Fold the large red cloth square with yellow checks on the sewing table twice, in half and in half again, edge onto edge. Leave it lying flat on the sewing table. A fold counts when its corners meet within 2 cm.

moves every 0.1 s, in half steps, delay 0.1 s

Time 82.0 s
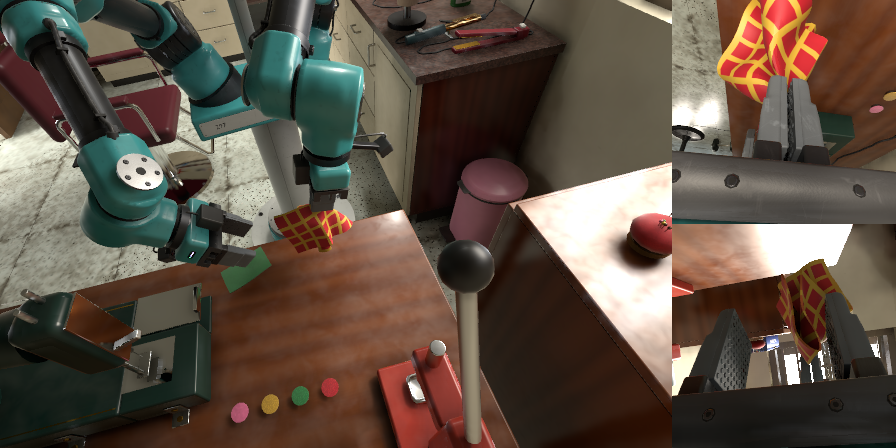C551 R450615334569571516476500597056 L483605346480598495524500403002

hold
hold
hold
hold
R511496504504502489495 L508488501
R523492506506506477489 L517476505
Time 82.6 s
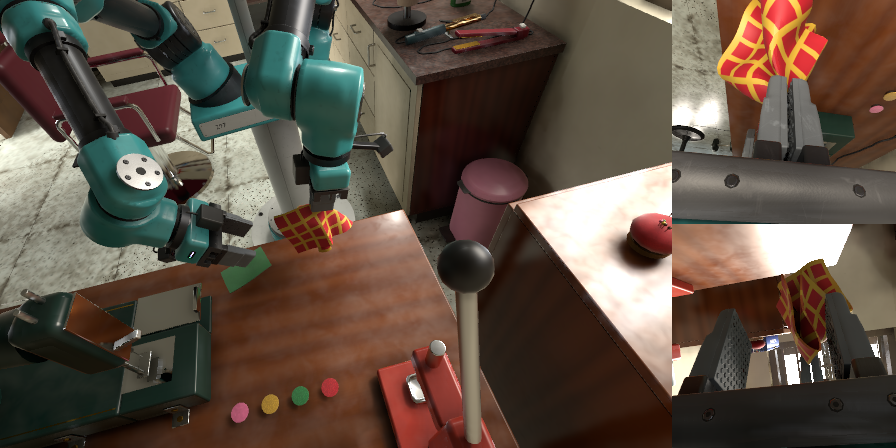C551 R450615334569570517477500597056 L483605346480598495524500403002

R529490507507508471500 L525464509
R535488511506506471495 L528458511
R538488513506506471500 L531454510
R539490511506508471495 L533454510
R541494512506508471500 L531458510
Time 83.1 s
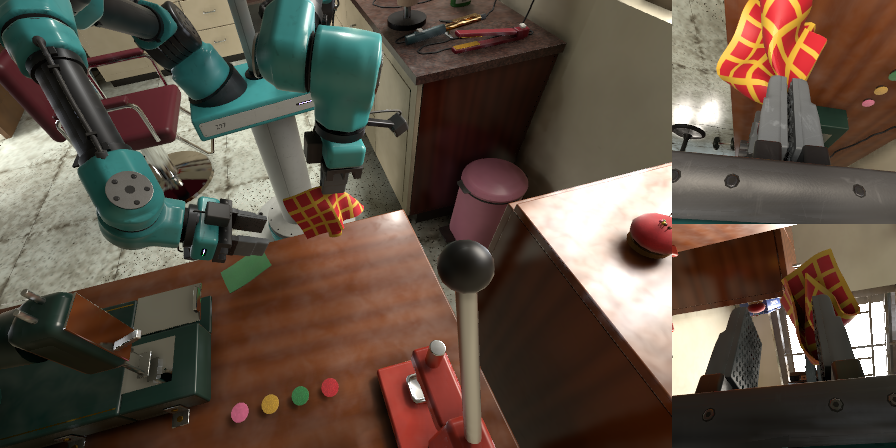C551 R459612337586548515483500599035 L491595348479598495524500403002

R546496515506506471494 L527462509
R550496515506506471500 L519472508
R548496513504508470495 L513482505
R543498510504508470500 L506492501
R531496508503506472500 L502496500
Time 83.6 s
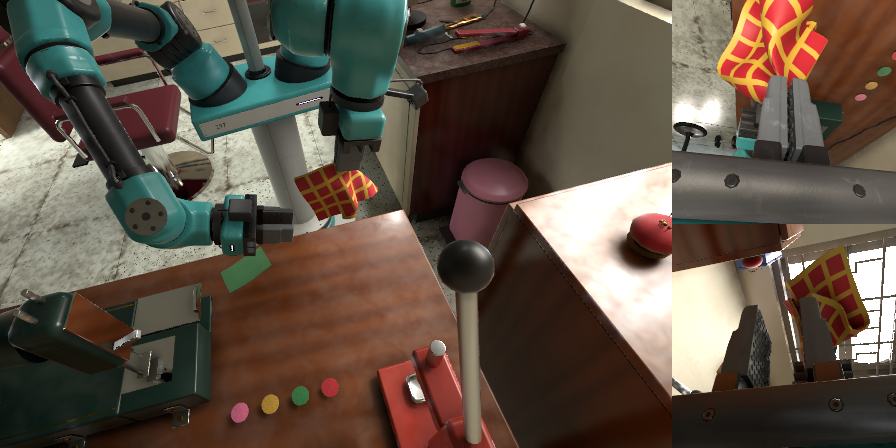C551 R472611340597523510489500599024 L496587350480598495524500403002

R518498503501504482500
R506498501
hold
hold
hold
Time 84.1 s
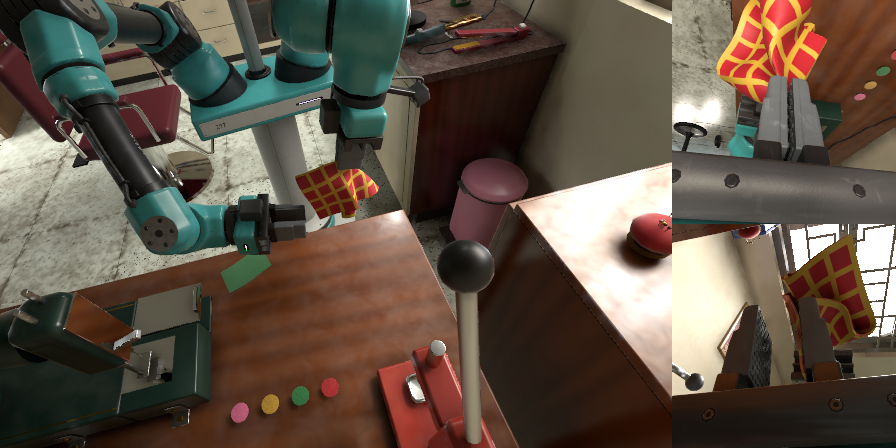C551 R475610341599512508492500600024 L496587350480598495524500403002

hold
hold
hold
hold
hold
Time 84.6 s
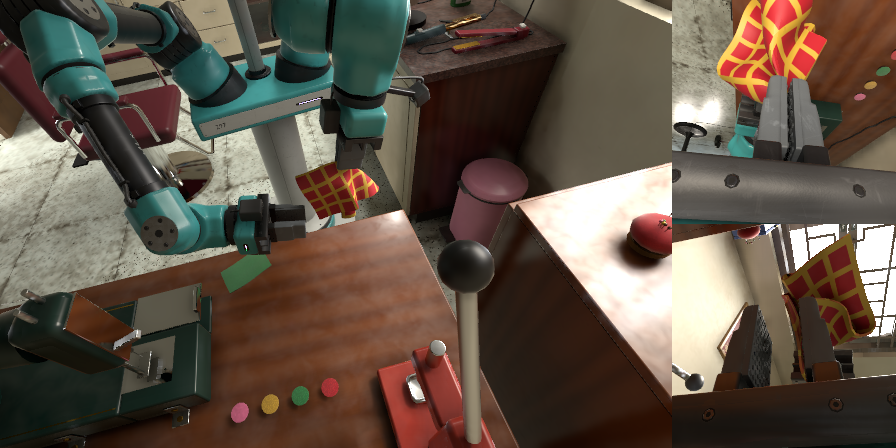C551 R475610341599512508492500600024 L496587350480598495524500403002

hold
hold
hold
hold
hold
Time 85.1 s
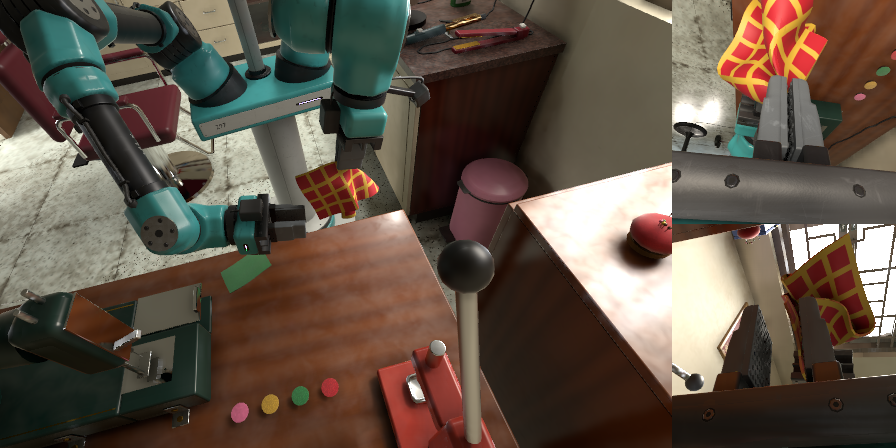C551 R475610341599512508492500600024 L496587350480598495524500403002

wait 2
R502502500500500500494
R516502503
R531502506500500500493
R540504505
R538504503500500500497
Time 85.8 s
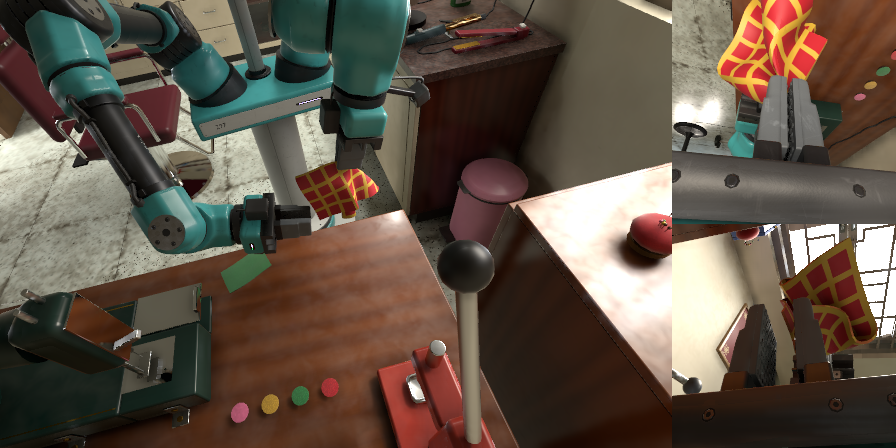C551 R480611342599512508492500600017 L496587350480598495524500403002

R530502504
R520502502500500500486
R512502500
R506502501
R504500501
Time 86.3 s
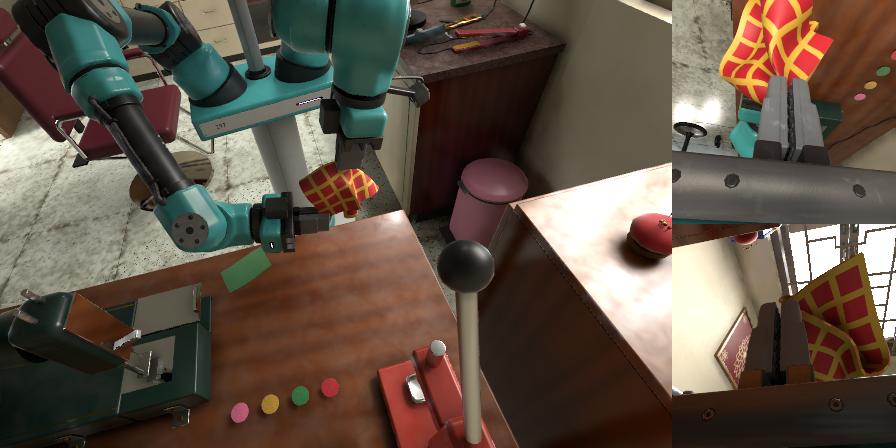C551 R486612342599512509491500600002 L496587350480598495524500403002

hold
R502500500
hold
hold
hold
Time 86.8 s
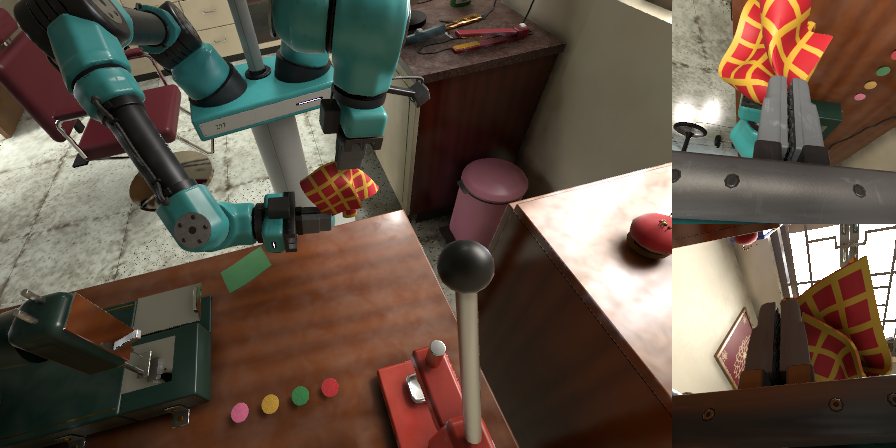C551 R486612342599512508491500600002 L496587350480598495524500403002

hold
hold
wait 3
R498492500499498514500 L506496501499500508500
R496482501497496526500 L513490505495500517500
R496472501496496532500 L521486508494500521500
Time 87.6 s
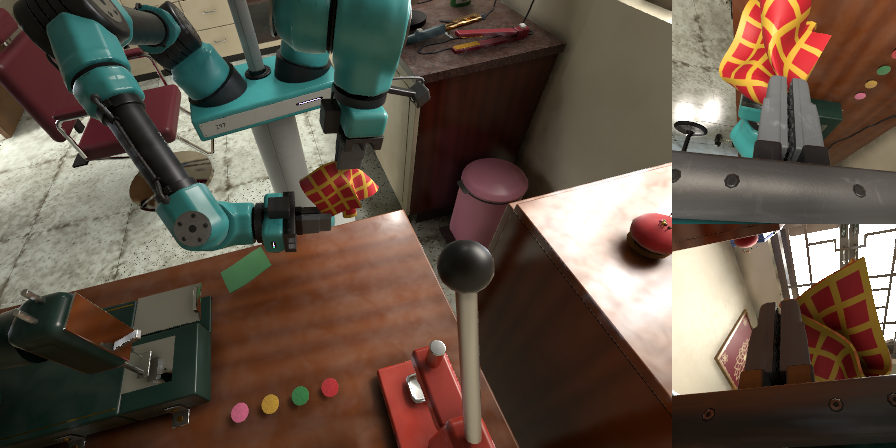C551 R486610342598519509490500600002 L497586350476597494524500403002

R494470499496496534500 L521486508496500522500
R494464499496496534500 L523488508496500524500
R494464499496496534500 L521490508494500523500
R492464499496496534500 L517494507494500523500
R492464499495496536500 L513496507496500524500
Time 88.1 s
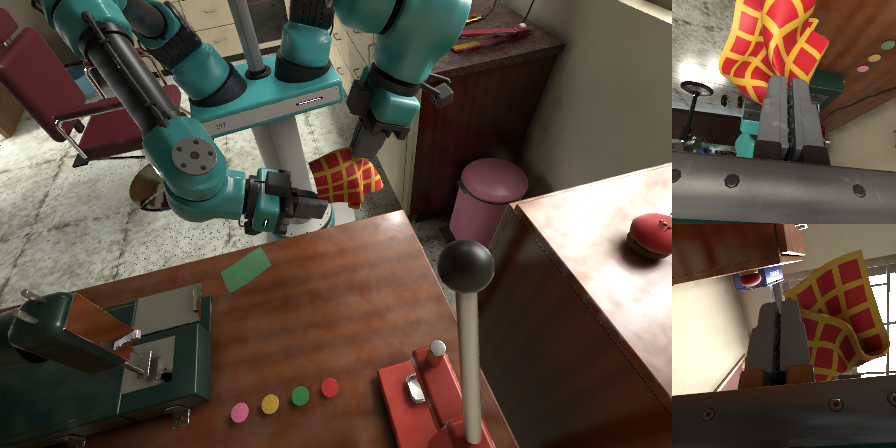C551 R484601342587548512487500599002 L503583353456589489524500403002

R492464499493496537500 L513496505496500524500
R492462499493496537500 L511496504493500525500
R492464499493494537500 L509496504493500525500
R492464500493494537500 L506496503496500524500
R490462500493494537500 L502498500495500526500
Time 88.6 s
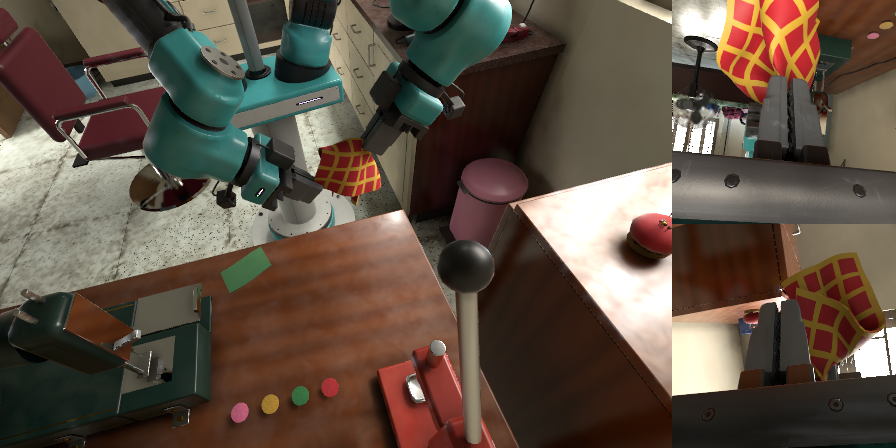C551 R482591341566575511483500598002 L506582354437576484524500403002

R490462498493496535500 L498498500493500525500
R490458498493496535500 L494498499494500523500
R488452498493494537500 L488498498496500524500
R488454498493494537500 L489500496495500526500
R490464498491496535500 L491500496494500523510
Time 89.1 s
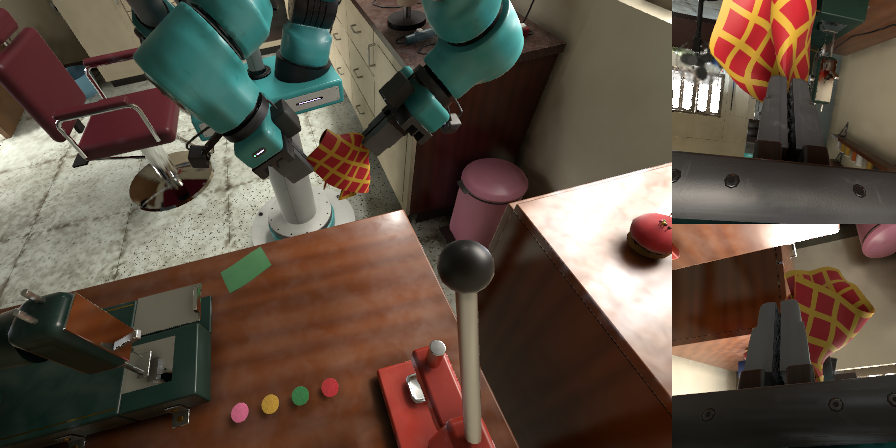C551 R479579341537593508479500598002 L504581353422559481524500403002

R492478499493496529500 L494500499494500521506
R494490499496496522500 L498502500497500518511
R496498499497498514500 L502504500498500512500
L504506501499500506524
L509508504499500504500
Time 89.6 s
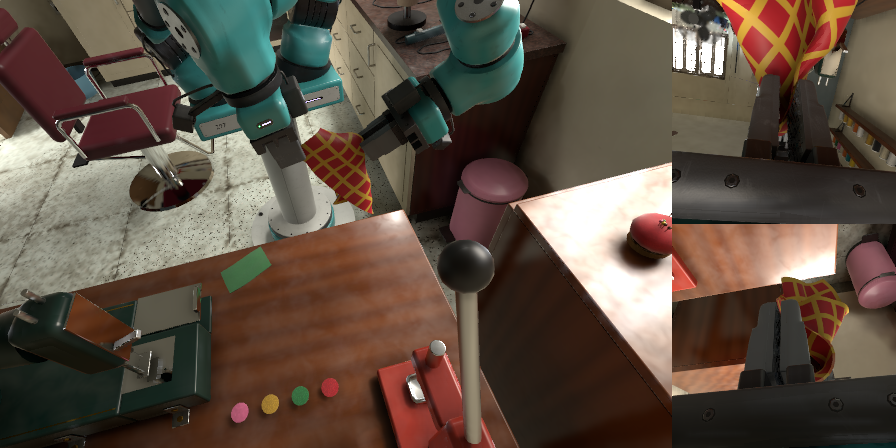C551 R477575341517599504477500597002 L503582353414546479524500403020

L515512505499500504500
L523516508499500506500
L531524510
L541532512499500504500
L546542513499500504500
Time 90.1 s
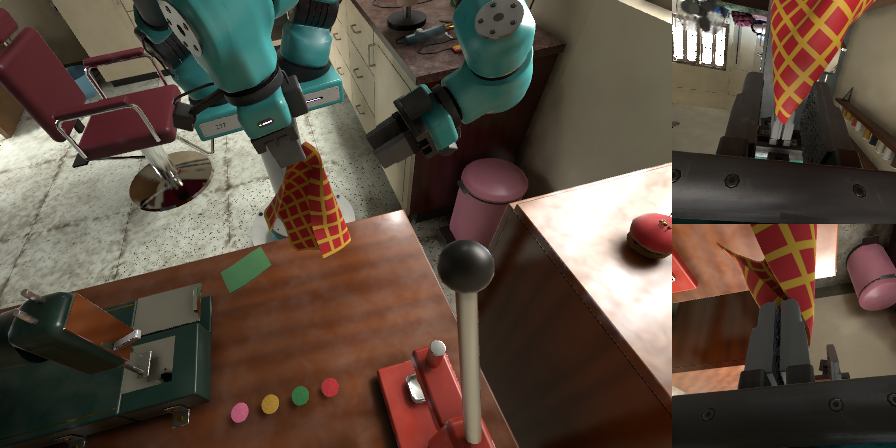C551 R477575341517598504477500597002 L509586355412542479524500403030

L548544515499500504500
L546542515499500504500
L539534511497500504500
L527526507499500504500
L517516505
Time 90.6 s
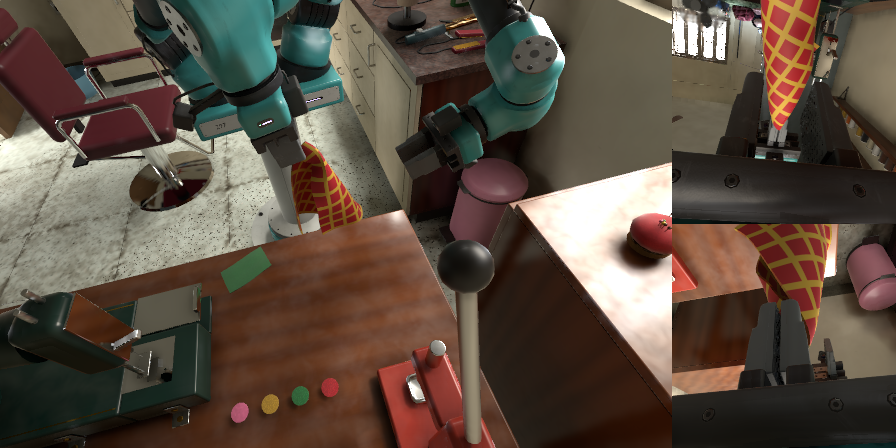C551 R477575341517598504477500597002 L521597358410538478524500403030

hold
hold
hold
hold
hold
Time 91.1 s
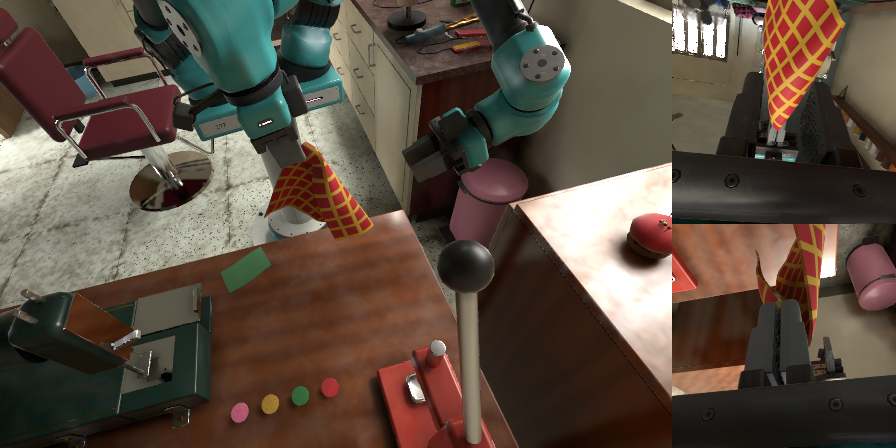C551 R477575341517598504477500597002 L522598359410538478524500403030

hold
hold
hold
hold
hold
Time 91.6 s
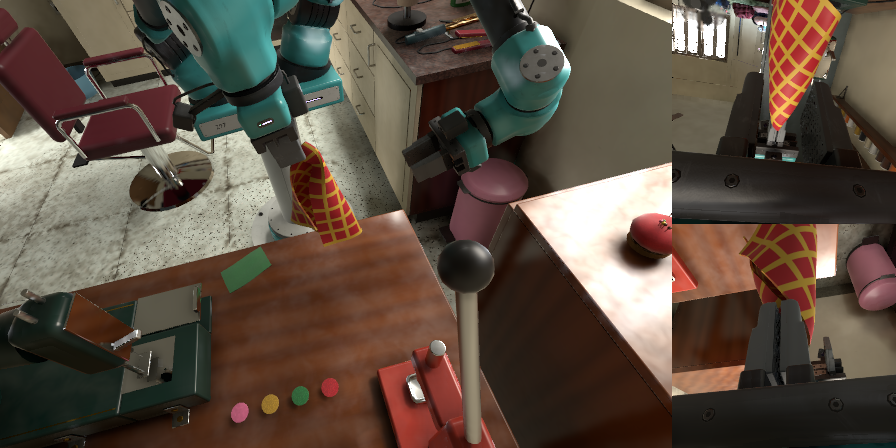C551 R477575341517598504477500597002 L522598359410538478524500403030

hold
hold
hold
hold
hold
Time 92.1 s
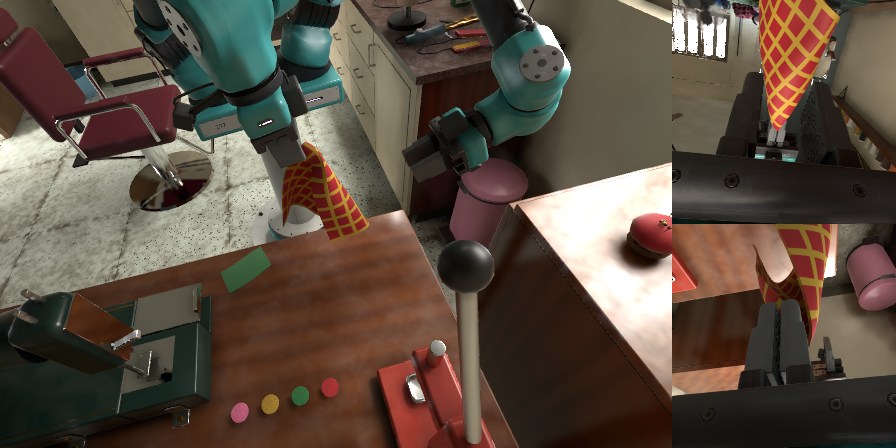C551 R477575341517598504477500597002 L522598359410538478524500403030

hold
hold
hold
hold
hold
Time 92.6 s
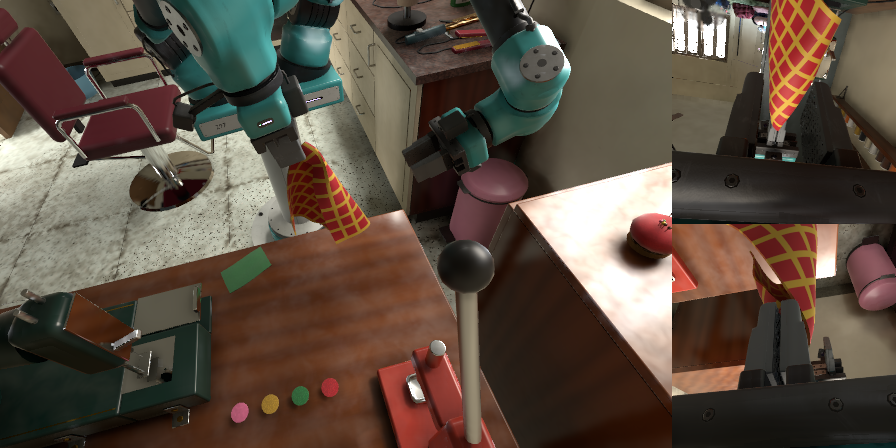C551 R477575341517598504477500597002 L522598359410538478524500403030

hold
hold
hold
hold
hold
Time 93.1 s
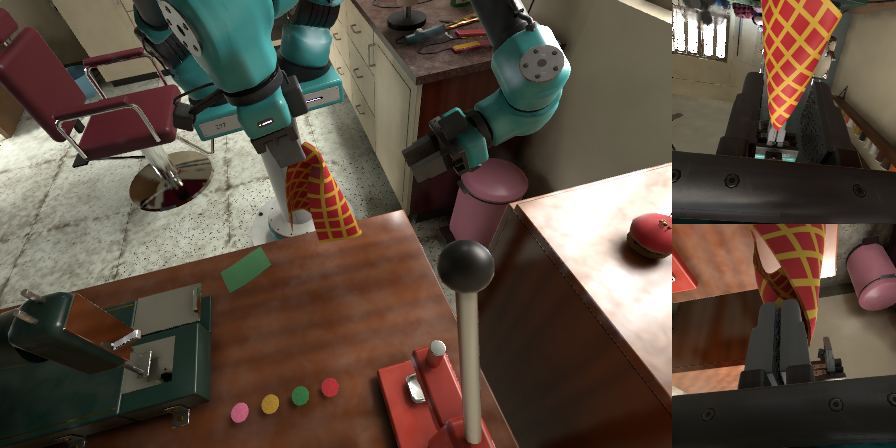C551 R477575341517598504477500597002 L522598359410538478524500403030

hold
hold
hold
hold
hold
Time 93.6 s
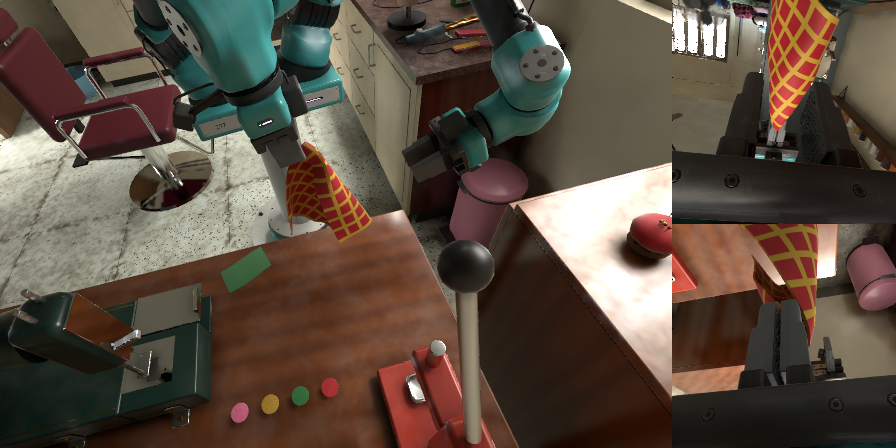C551 R477575341517598504477500597002 L522598359410538478524500403030

hold
hold
hold
hold
hold
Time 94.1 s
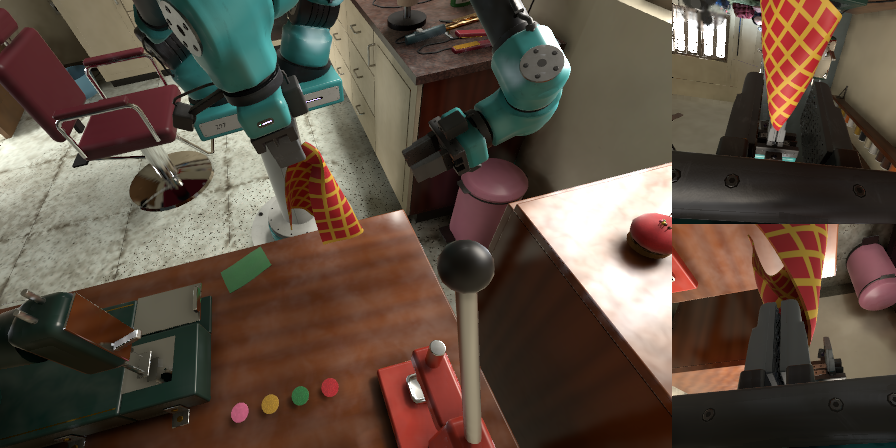C551 R477575341517598504477500597002 L522598359410538478524501403030

hold
hold
hold
hold
hold
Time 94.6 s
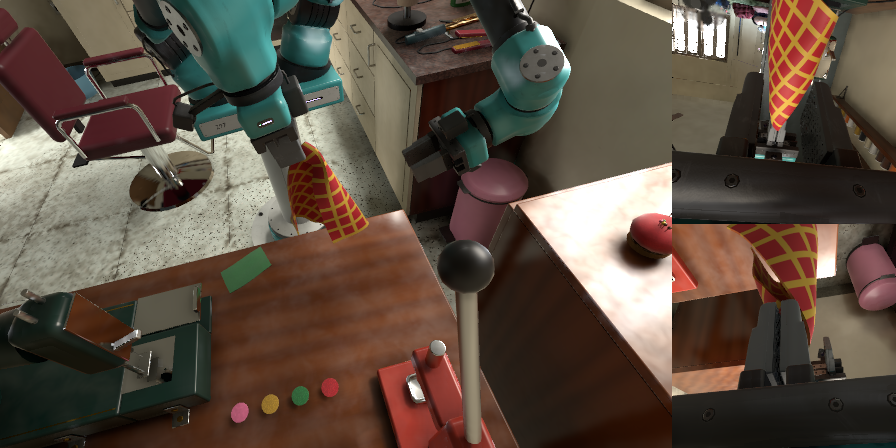C551 R477575341517598504477500597002 L522598359410538478524500403030

hold
hold
hold
hold
hold
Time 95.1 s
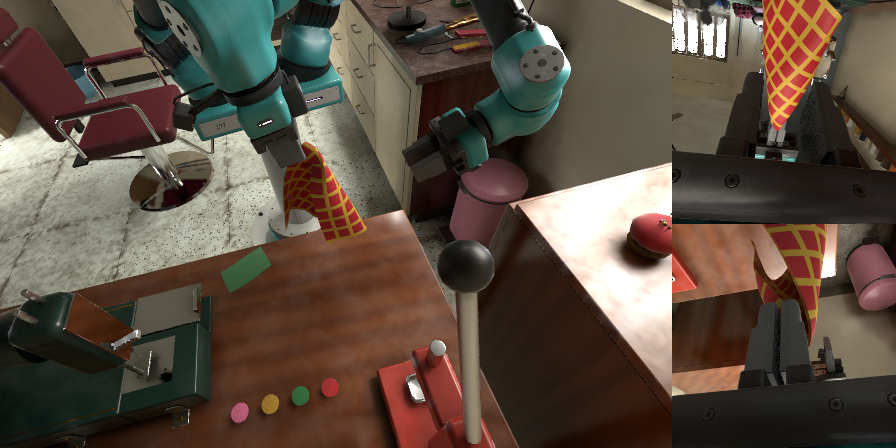C551 R477575341517598504477500597002 L522598359410538478524500403030

hold
hold
hold
hold
hold
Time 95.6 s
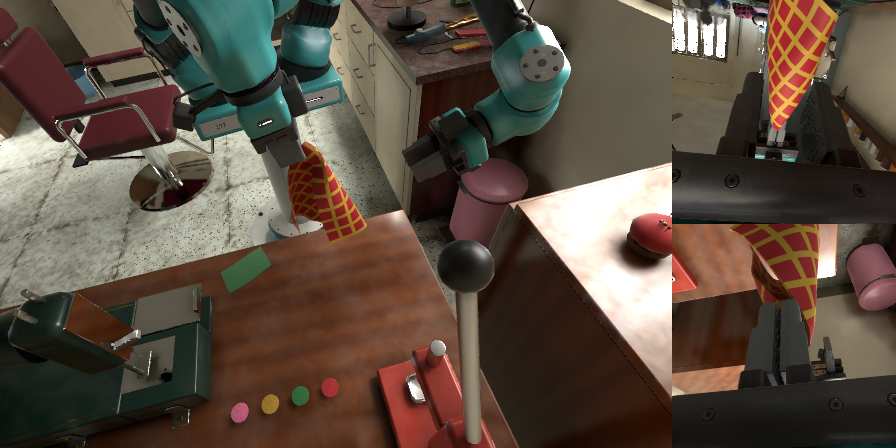C551 R477575341517598504477500597002 L522598359410538478524501403030

hold
hold
hold
hold
hold
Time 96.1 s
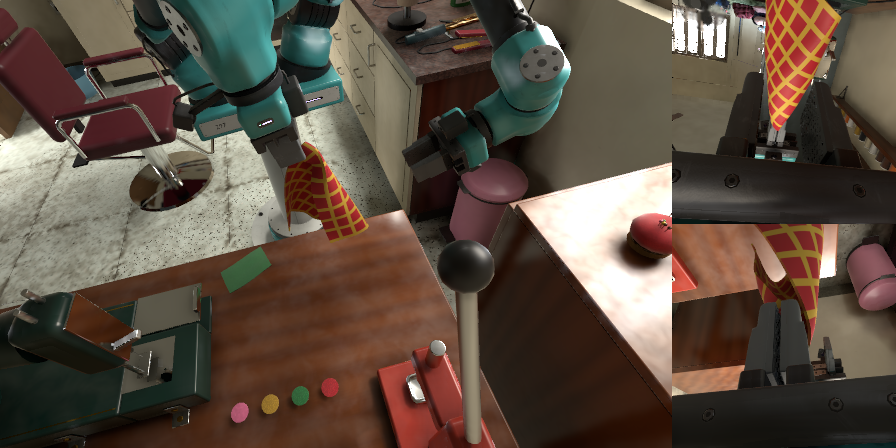C551 R477575341517598504477500597002 L522598359410538478524500403030

hold
hold
hold
hold
hold
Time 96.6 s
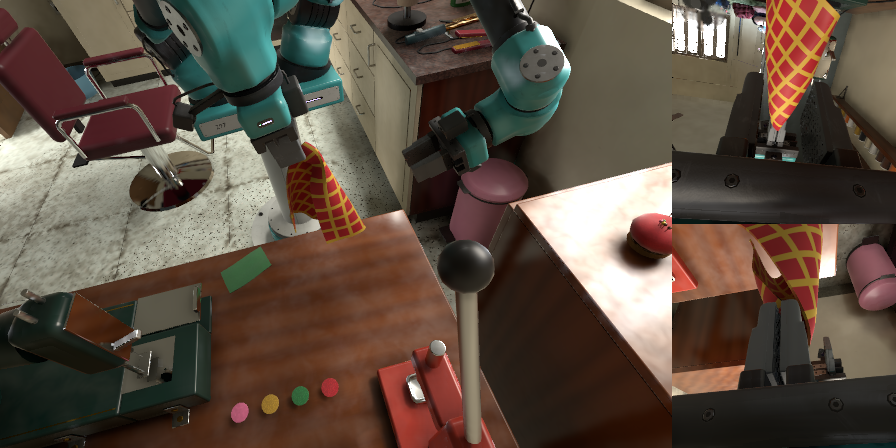C551 R477575341517598504477500597002 L522598359410538478524500403030

hold
hold
hold
hold
hold
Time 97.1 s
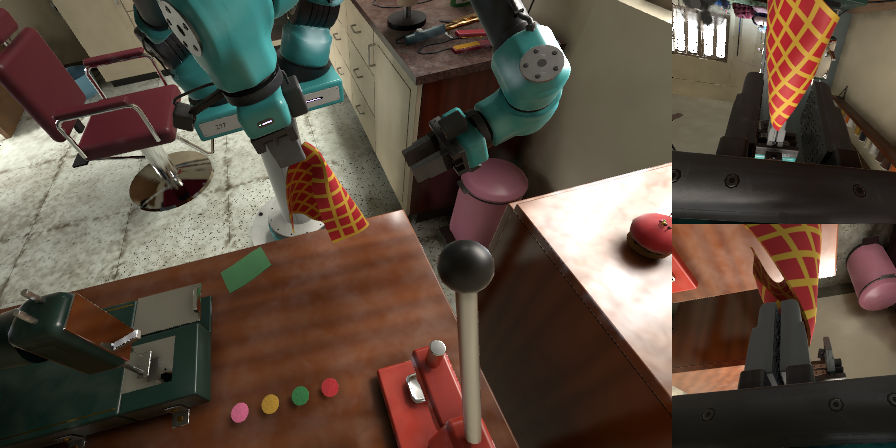C551 R477575341517598504477500597002 L522598359410538478524500403030

hold
hold
hold
R500500500500498502500
R495500503497498516500 L500502502498498502500
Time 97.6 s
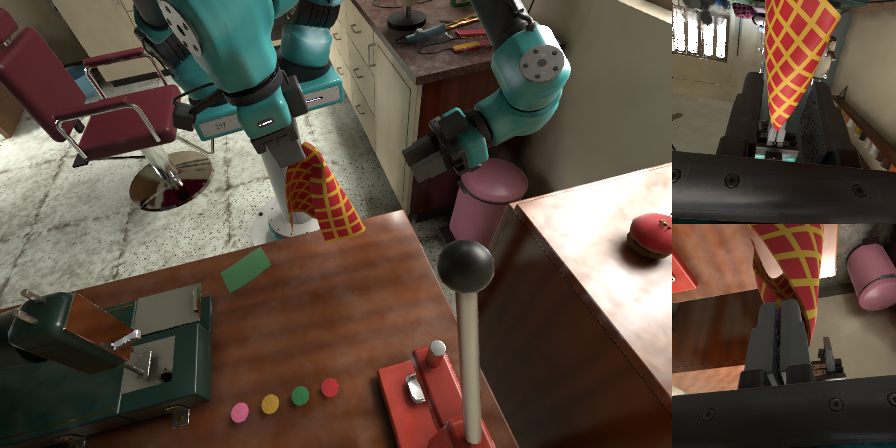C551 R477575341517599504476500597002 L522598359410538478524500403030

R491500504493498529500 L499504504
R487498506489498535500 L501504506499498504500
R485498505489498535500 L501504506
R486498508491496535500 L500508508500498502500
R484498507491496537500 L500508510499498504500
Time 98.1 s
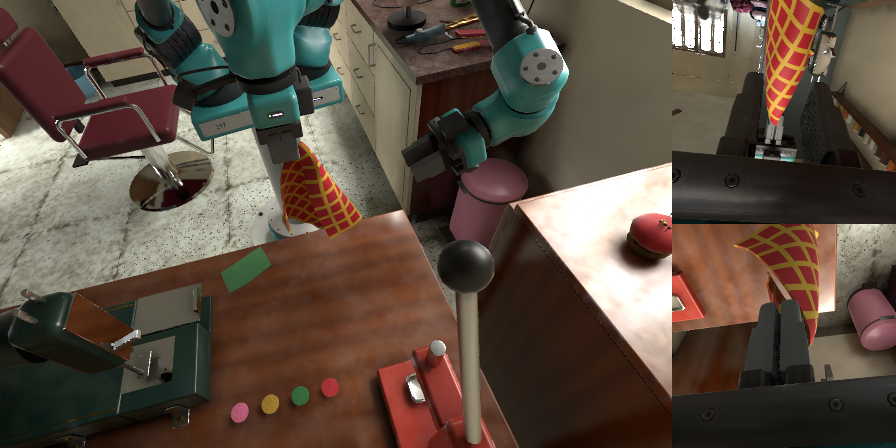C551 R474574342490599497475500597002 L522599360410536476525500403030

R482496507489498537500 L500508510
R482496509489498537500 L500508510500500502500
R482496511489496537500 L498510510499498504500
R484494511489496535500 L500510510
R484494509489498535500 L500510512500500502500
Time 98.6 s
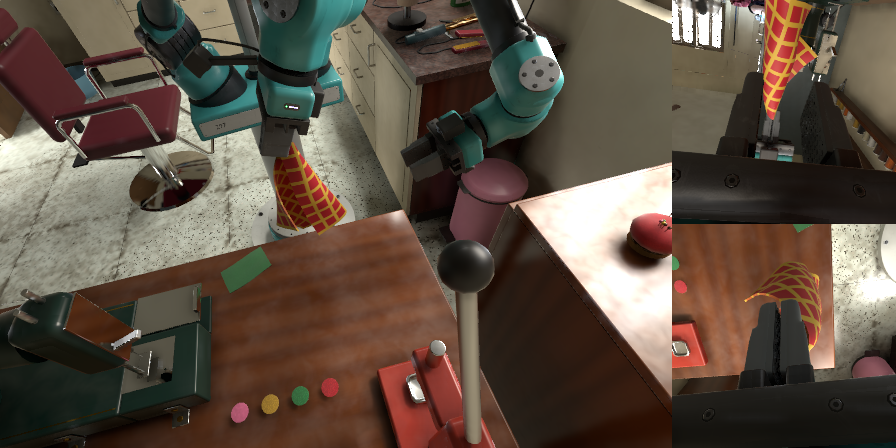C551 R469573345457589487472500596002 L522602363409532475527500404030

R484494509489498537500 L500510512499500504500
R484494507489496537500 L500510510499498504500
R486492508489496535500 L500508508
R486494508489498537500 L499506508500498502500
R489494506487498536500 L499506508497498504500
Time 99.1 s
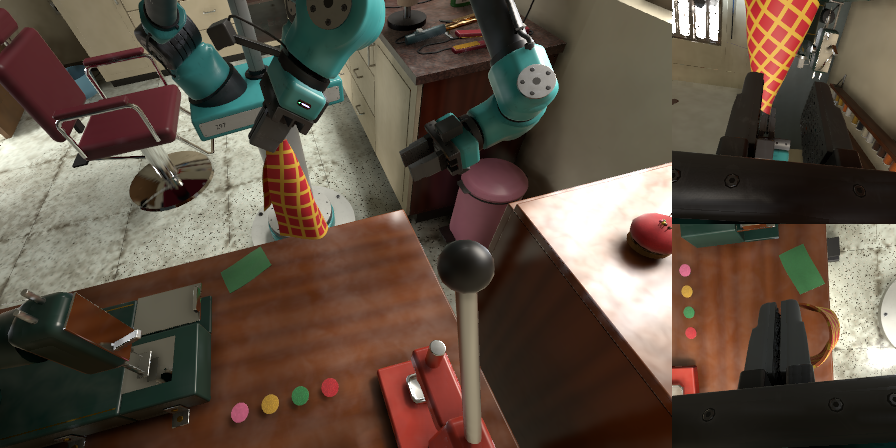C551 R465571347431569478470500595002 L522604366408530474528500404030

R489492504487496536500
R491492504490496533500 L499504504500498502500
R496496501494498519500
R500500500497500507500
hold
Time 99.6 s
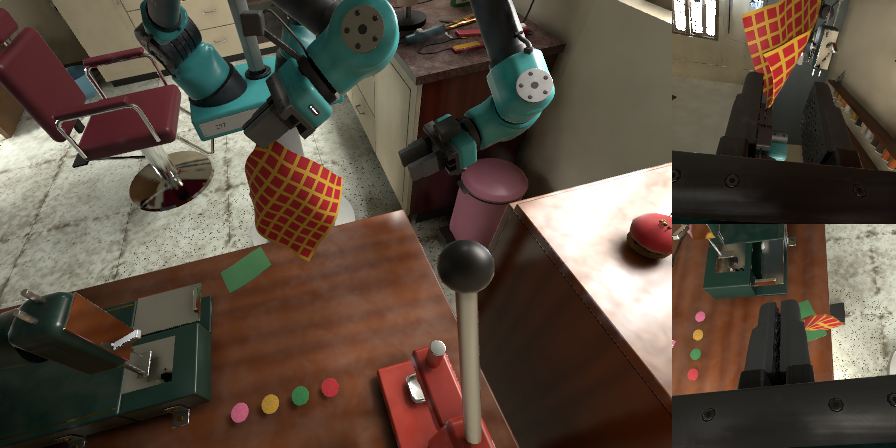C551 R463570348417547471468500595002 L522605367408528472529500404030

hold
hold
hold
hold
hold
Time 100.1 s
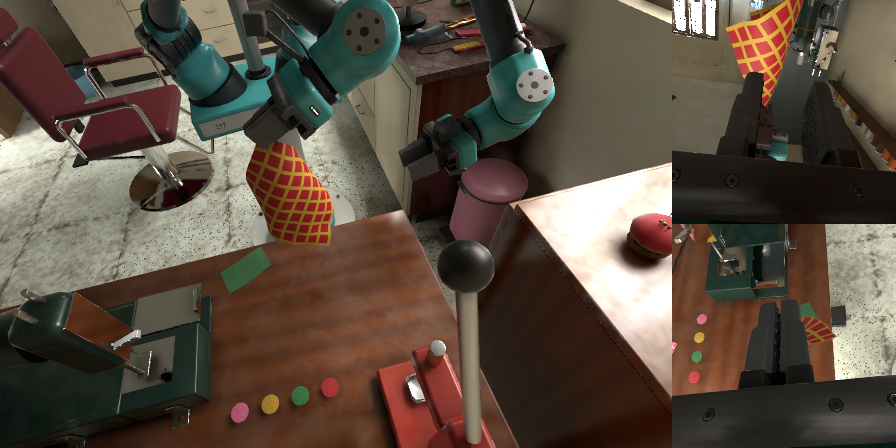C551 R463570348416547471468501595002 L522605367408528472529500404030

hold
hold
hold
hold
hold
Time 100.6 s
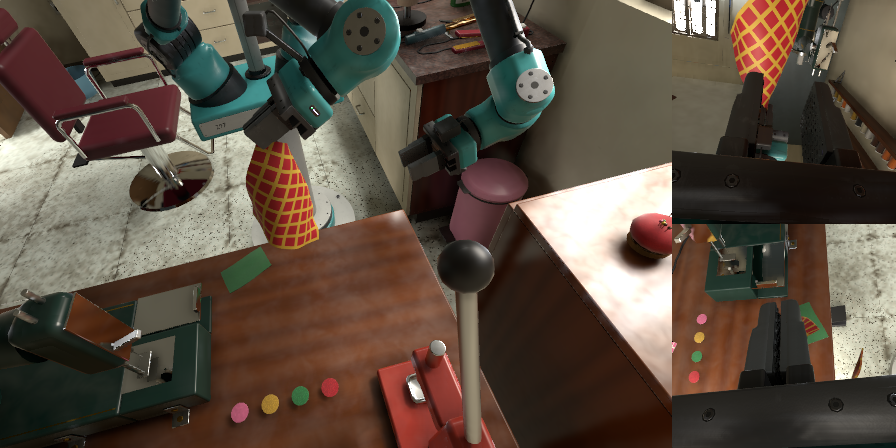C551 R463570348416547471468501595002 L522605367408528472529500404030

hold
hold
hold
hold
hold
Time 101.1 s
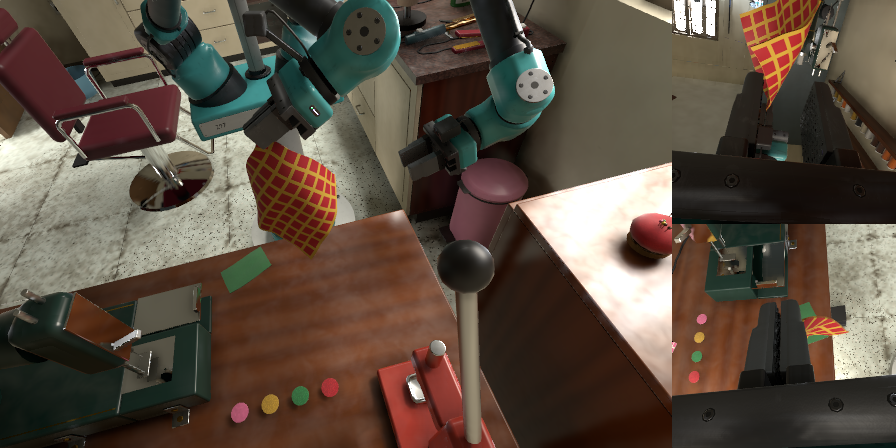C551 R463570348416547471468501595002 L522605367408528472529500404030

hold
hold
hold
hold
hold
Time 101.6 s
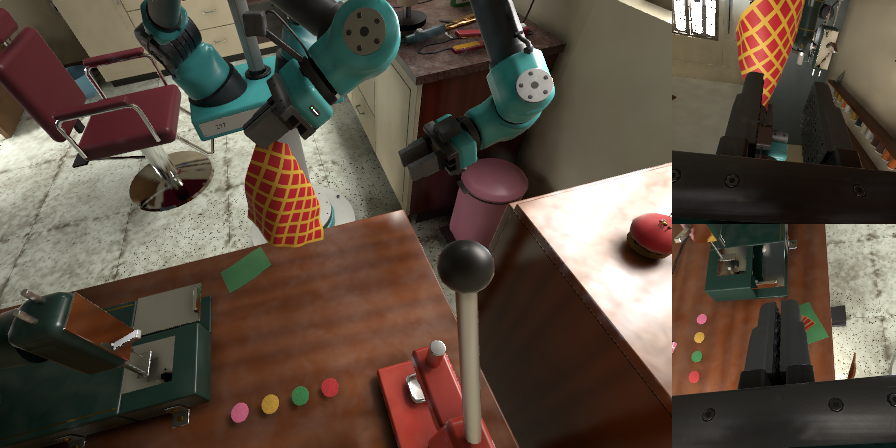C551 R463570348416547471468501595002 L522605367408528472529500404030

hold
hold
hold
hold
hold
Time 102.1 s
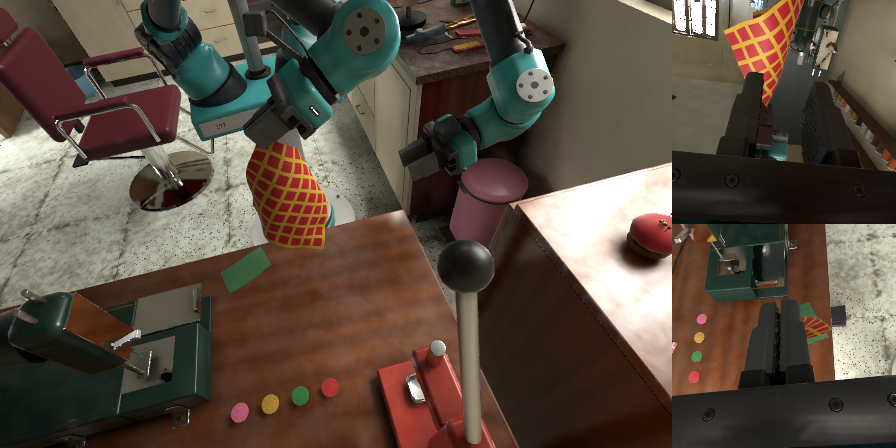C551 R463570348416547471468501595002 L522605367408528472529500404030

hold
hold
hold
hold
hold
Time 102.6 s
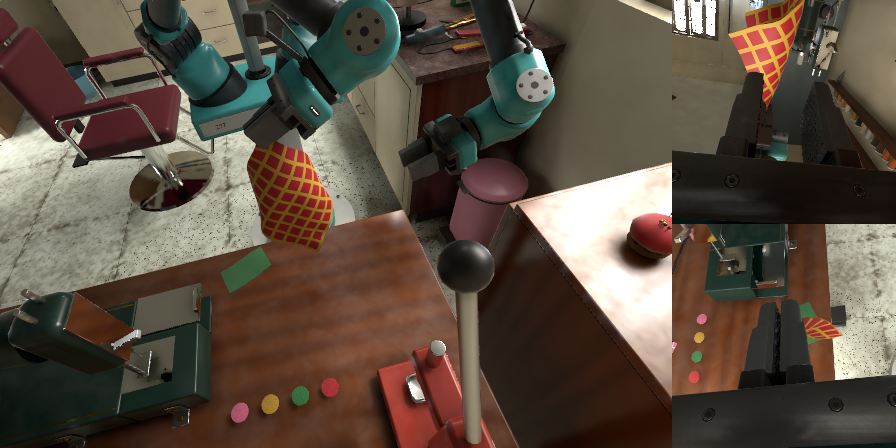C551 R463570348416547471468501595002 L522605367408528472529500404030

hold
hold
hold
hold
hold
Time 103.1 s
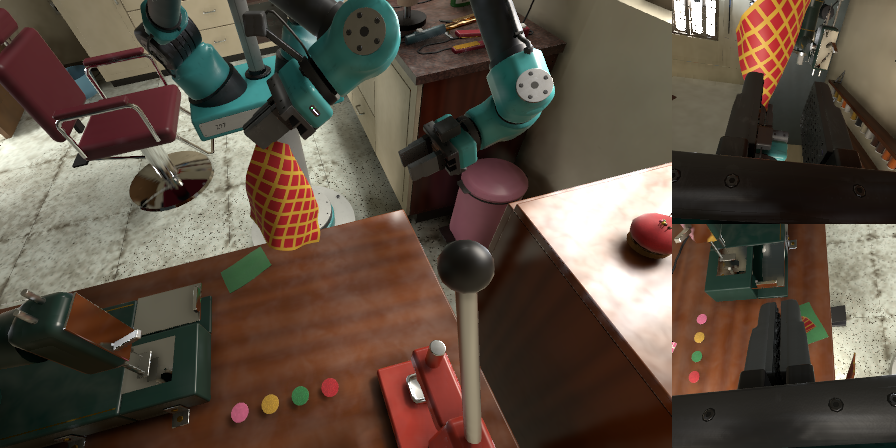C551 R463570348416547471468501595002 L522605367408528472529500404030

hold
hold
hold
hold
hold
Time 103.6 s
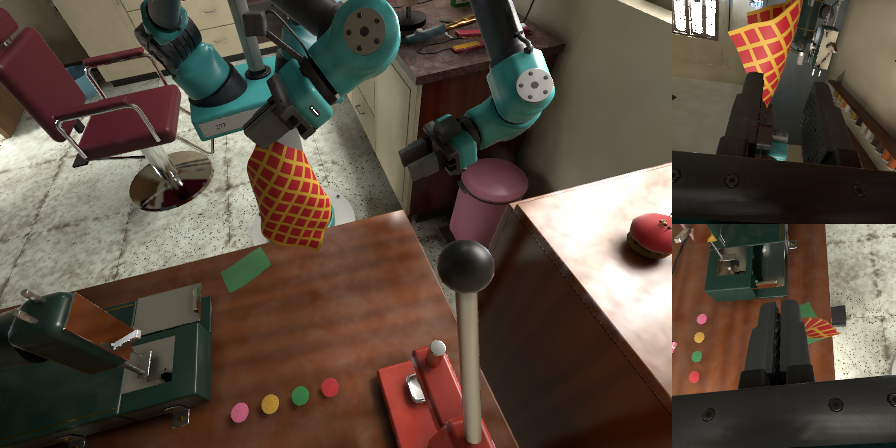C551 R463570348416547471468501595002 L522605367408528472529500404030

hold
hold
hold
hold
hold
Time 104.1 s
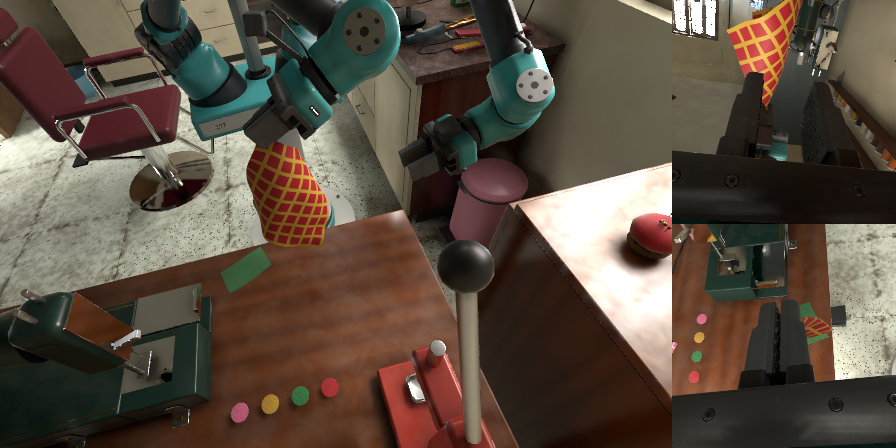C551 R463570348416547471468501595002 L522605367408528472529500404030

hold
hold
hold
hold
hold
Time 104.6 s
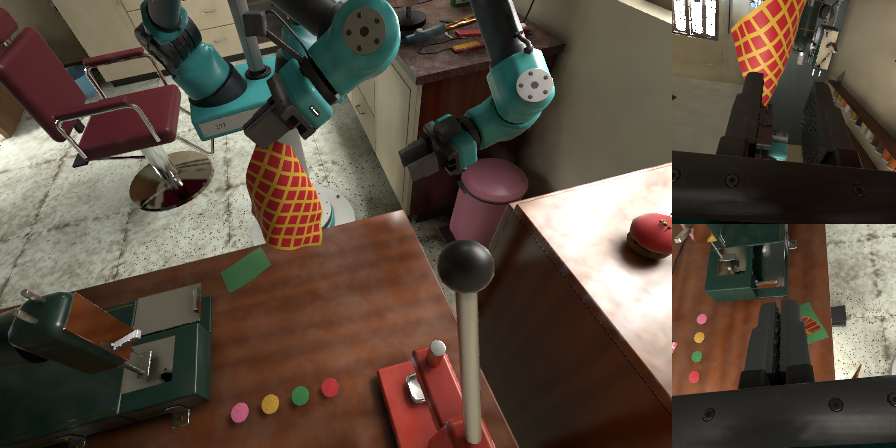C551 R463570348416547471468501595002 L522605367408528472529500404030

hold
hold
hold
hold
hold
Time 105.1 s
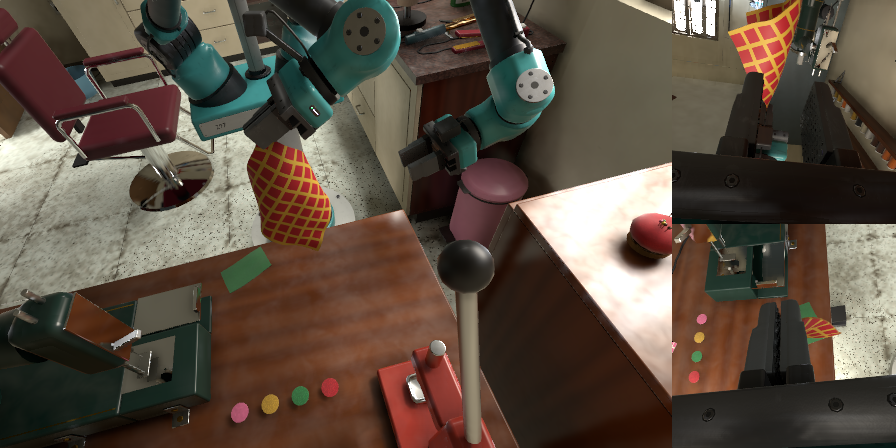C551 R463570348416547471468501595002 L522605367408528472529500404030

hold
hold
hold
hold
hold
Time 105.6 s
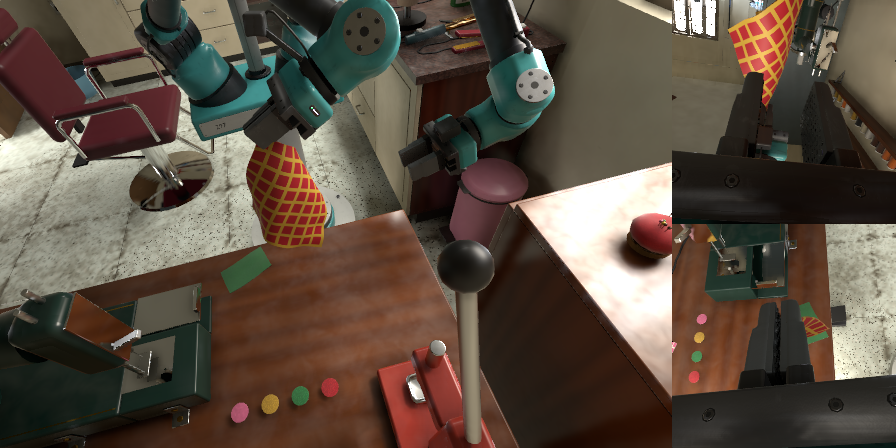C551 R463570348416547471468501595002 L522605367408528472529500404030

hold
hold
R496502489500484500500 L518496512504500491506
R492502478500468500500 L536492523506500481512
R489500470500462500500 L551486532506500477500
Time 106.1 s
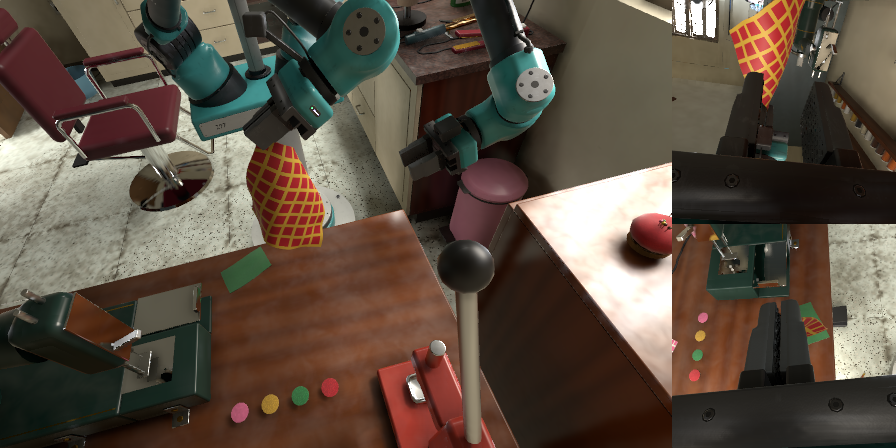C551 R462570346419547465461500592002 L524605369410533472529500404035

R488504465500462500500 L562486540506500477509
R487504463500464498500 L571482546508500477500
R485504461500462498500 L576480549508502477506
R485504461500462500500 L580478552506502477500
R485504461500462500500 L583478554506500477506
